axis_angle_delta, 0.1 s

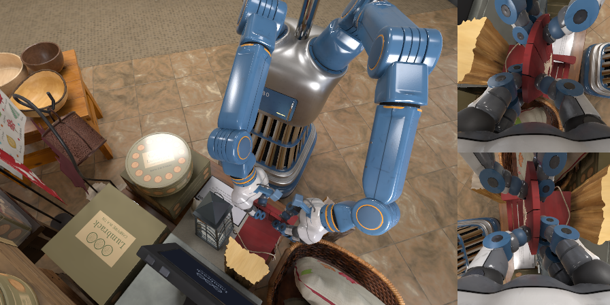R 619 138 286, 5 44 -90, 98 -17 -2, 1, tips 0 -13 114, 15 11 120, -15 11 121. L 620 214 274, 18 -63 -75, -98 -18 -9, 1, tips 0 12 114, 15 -12 120, -15 -12 120. Camera 863 171 915, -47 -24 -85, -48 87 2

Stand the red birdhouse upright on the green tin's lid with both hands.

right position: -0.1 0.0 0.2; rotation: 0.16 0.84 0.52 0.1; gripper: 0.0; thumb: 0.0 1.5 -1.0; index: 0.0 -1.6 -1.1; middle: 0.0 -2.0 -1.2
left position: 0.0 0.0 0.2; rotation: -0.64 -0.67 0.37 0.2; gripper: 0.0; thumb: 0.0 -1.5 -1.1; index: 0.0 1.8 -1.2; middle: 0.0 1.9 -1.2
